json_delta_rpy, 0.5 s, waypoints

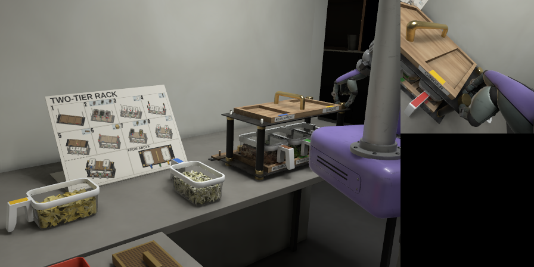R 637 -192 1002, 0 0 -100, 88 48 0, 21, tips 15 32 120, 23 68 123, 6 68 123, -9 31 77, -18 32 69. Base. Camera -608 609 1274, 94 -20 -27, -21 -98 0

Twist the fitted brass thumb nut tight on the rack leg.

{"arm": {"position": {"x": -3.3, "y": 1.8, "z": -0.6}, "rotation": {"roll": -0.3, "pitch": 0.1, "yaw": -23.9}, "grip": 0.03, "thumb": {"thumb_x": 3.7, "thumb_y": 28.5, "thumb_z": -14.1}, "index": {"index_x": -2.0, "index_y": -18.3, "index_z": -5.1}, "middle": {"middle_x": -0.4, "middle_y": -20.8, "middle_z": -9.5}, "ring": {"ring_x": 0.5, "ring_y": -1.8, "ring_z": -7.1}, "little": {"little_x": 2.4, "little_y": -1.9, "little_z": -8.0}}, "base": {"forward": -0.1, "left": -0.1, "turn_left": 0.0}}
